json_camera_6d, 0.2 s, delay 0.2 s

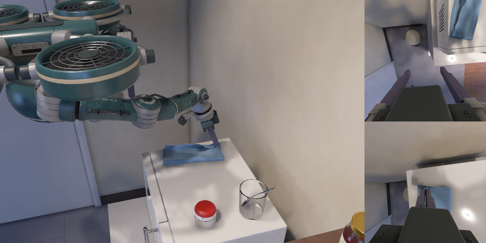R 125 75 1225, 33 70 63, 6 65 -76, 4. L -191 -85 1251, 3 84 54, 25 51 -82, 80. Camera 761, -3 -84 -53
{"right": {"position": [0.125, 0.075, 1.225], "rotation": [0.942, -0.289, -0.173, 0.061, 0.652, -0.756], "gripper": 0.004}, "left": {"position": [-0.191, -0.085, 1.251], "rotation": [0.969, -0.155, 0.194, 0.247, 0.513, -0.822], "gripper": 0.080}}

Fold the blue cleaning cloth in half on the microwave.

{"right": {"position": [0.126, 0.080, 1.231], "rotation": [0.942, -0.289, -0.173, 0.061, 0.652, -0.756], "gripper": 0.030}, "left": {"position": [-0.192, -0.085, 1.251], "rotation": [0.969, -0.155, 0.193, 0.246, 0.513, -0.822], "gripper": 0.080}}
